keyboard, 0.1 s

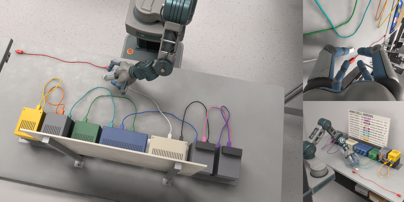R -175 1190 552, -69 69 22, -26 -51 82, 40, tips 0 -29 157, 29 0 157, 0 29 157, -29 0 158. Base. Camera 1248, 1 94 34, 100 -1 0

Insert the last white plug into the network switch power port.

> a6 f5 w2
